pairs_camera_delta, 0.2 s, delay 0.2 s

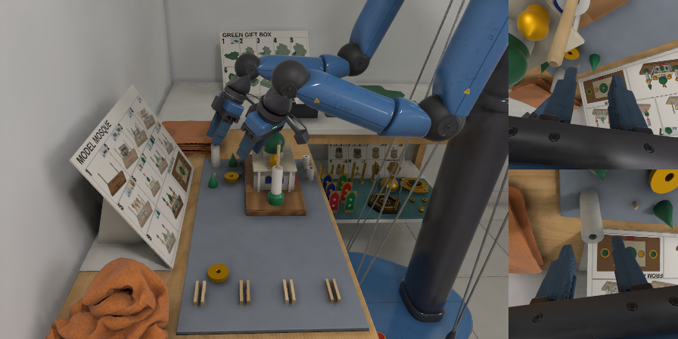R -118 -97 1088, -45 84 29, 38 48 -79, 43. L -11 -47 890, -37 59 72, -67 37 -65, 38. Base. Camera 574, 2 -86 -51

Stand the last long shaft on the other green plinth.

R: position x=+0 y=+0 z=+0 | L: position x=-18 y=+16 z=-4 rotation rx=-0.3 ry=+14.3 rz=+8.4 | base forward=+0 left=+0 turn_left=+0.0
